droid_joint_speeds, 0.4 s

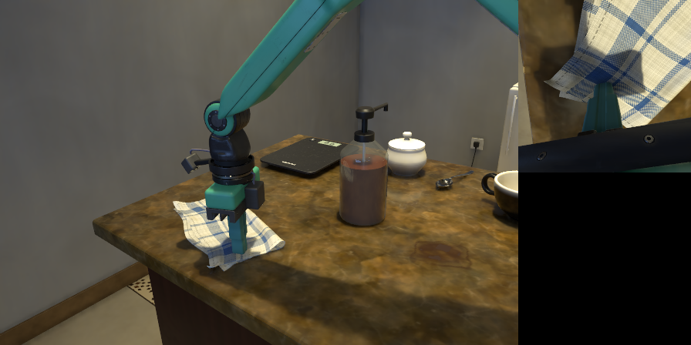R joints -17 43 91 46 -6, 495 150 1014, 0 0 -100, 39 -92 0, 0. Camera 38 559 1386, 65 -66 -37, -73 -68 -7

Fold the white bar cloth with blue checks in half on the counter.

[0.00, 0.00, 0.02, -0.02, -0.02, 1.00]
